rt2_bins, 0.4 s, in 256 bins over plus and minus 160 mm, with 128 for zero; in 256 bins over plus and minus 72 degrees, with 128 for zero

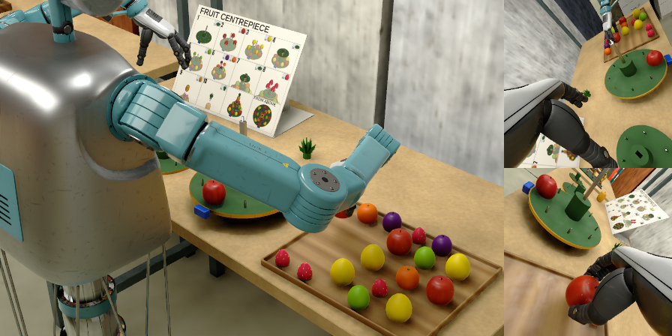R 479 -321 953, 0 0 -100, 39 92 0, 47, tips 16 16 124, 21 78 125, 3 77 125. L 459 240 1142, 0 0 -100, -53 85 0, 96, tips 15 12 123, 21 -106 124, 4 -106 125. Base. Camera -697 -1176 1897, 62 60 -51, 69 -73 -2

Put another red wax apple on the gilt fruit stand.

0 140 179 153 128 128 130 169 128 128 128 128 128 128 128 128 128 128 128 128 128 128 128 0 128 128 128 128 128 128 128 128 128 128 128 128
